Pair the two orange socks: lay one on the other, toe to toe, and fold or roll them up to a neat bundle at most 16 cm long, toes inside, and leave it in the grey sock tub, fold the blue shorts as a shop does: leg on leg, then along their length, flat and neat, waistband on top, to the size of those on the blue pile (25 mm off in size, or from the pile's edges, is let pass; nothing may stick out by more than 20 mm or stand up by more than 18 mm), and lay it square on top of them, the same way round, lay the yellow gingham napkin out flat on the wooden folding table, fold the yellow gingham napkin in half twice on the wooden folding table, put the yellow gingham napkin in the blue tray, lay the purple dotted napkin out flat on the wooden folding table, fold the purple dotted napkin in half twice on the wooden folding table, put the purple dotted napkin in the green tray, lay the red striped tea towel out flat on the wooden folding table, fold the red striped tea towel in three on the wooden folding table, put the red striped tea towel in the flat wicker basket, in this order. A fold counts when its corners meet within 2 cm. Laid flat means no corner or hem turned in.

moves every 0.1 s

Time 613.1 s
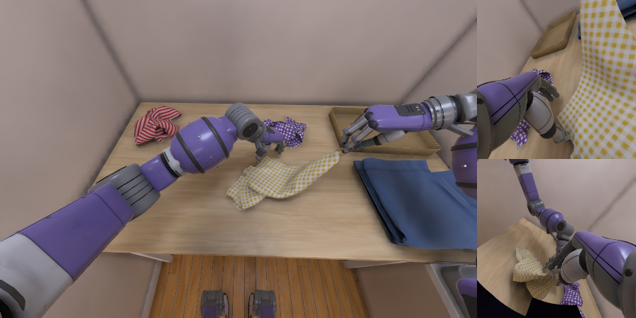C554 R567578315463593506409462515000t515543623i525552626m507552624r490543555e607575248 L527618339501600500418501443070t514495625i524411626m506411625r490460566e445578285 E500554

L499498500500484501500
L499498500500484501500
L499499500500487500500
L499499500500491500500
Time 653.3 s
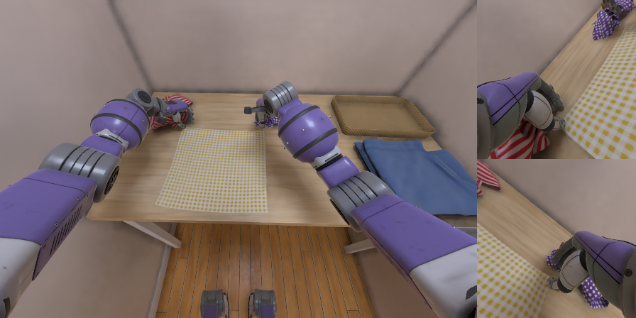C554 R521612373499600507494493600028t515525624i524569625m506569625r490540566e562580282 L445624386510599514445517418023t513474625i523436626m506436626r490460566e429567289 E500554

L503482495t500501500
L504480494t502496499
R500500500 L504481495t503495499
L503484497
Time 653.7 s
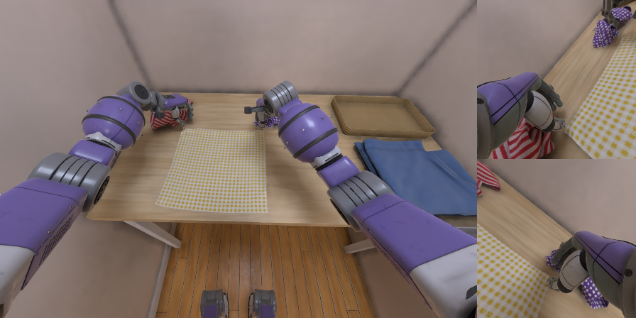C554 R521612373499600507494493600028t515525624i524569625m506569625r490540566e562580282 L447616384509598515445517418022t514472625i523436626m506436626r490460566e424569285 E500554

L502488498
L501493499
hold
hold
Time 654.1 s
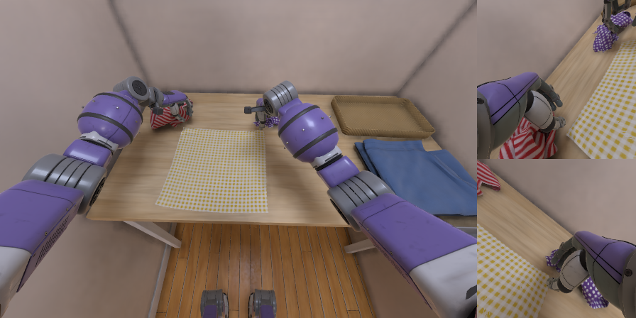C554 R521612373499600507494493600028t515525624i524569625m506569625r490540566e562580282 L447612383510598514445517419020t515471624i523436626m506436626r490460566e423569285 E500554

R500499498501500500500t500496500i500503500m500503500 L499499496500497500500t500502500i500497500m500498500
R500498495502501500500t500491500i500509500m500508500 L499498492500494500500t500508500i500492500m500492500e488507488
R500497491502501500500t500486500i500513500m500513500 L499497487501490499500t500513500i500487500m500487500e483510482
R500497490503501500500t500484500i500516500m500516500 L499496484501487499500t500516500i500484500m500484500e483513478
